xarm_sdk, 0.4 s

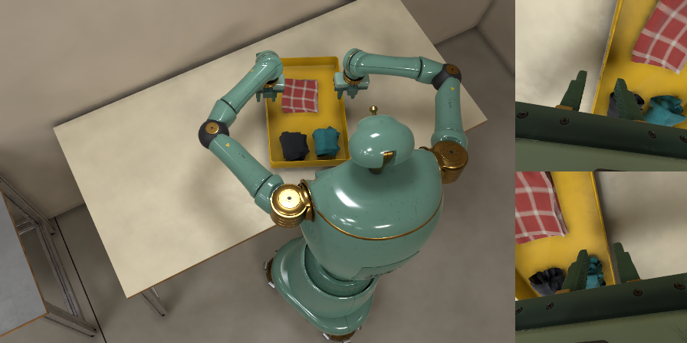R 475 -117 937, 0 0 -100, -22 -98 0, 36. L 540 154 937, 0 0 -100, -25 -97 0, 41. Base. Camera -355 519 2679, 34 -14 -93, -29 -96 3
right.set_servo_cartesian([474.9, -116.7, 937.5, 179.9, 0.0, -12.7])
right.set_gripper_position(279)
left.set_servo_cartesian([540.2, 154.4, 937.3, 179.9, 0.1, -14.2])
left.set_gripper_position(317)
base.move(0.0, 0.0, 0.0)

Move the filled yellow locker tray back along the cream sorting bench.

right.set_servo_cartesian([472.8, -119.3, 937.1, 179.9, -0.1, -14.3])
left.set_servo_cartesian([543.3, 148.2, 937.0, 180.0, 0.1, -14.5])
left.set_gripper_position(279)
base.move(0.1, 0.0, 0.0)
